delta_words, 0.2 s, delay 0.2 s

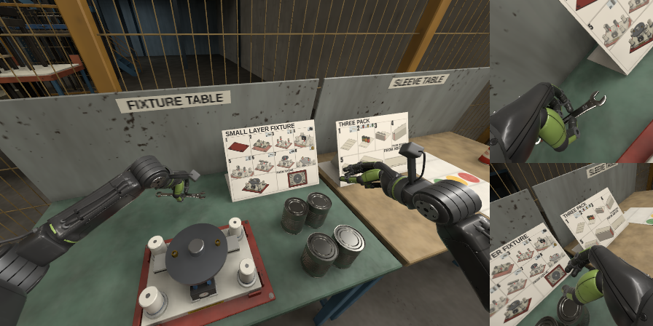R 305 346 405, -60 58 55, 68 0 74, 23, tips 15 28 124, 24 66 126, 6 65 125, -10 41 66, -21 39 59. L -216 470 438, 0 100 0, -3 0 -100, 2, tips 18 -33 107, 19 -57 109, 7 -43 65, -10 -41 58, -21 -41 52. Base. Camera 583, 0 60 80, 100 0 0

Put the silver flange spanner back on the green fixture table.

R right 0t500500500i500500499m501500500l499500500 L left 19 down 18 away 9 ccw 18 close 2t500496497i501504498m500500500r500501500l500500500 B500500500
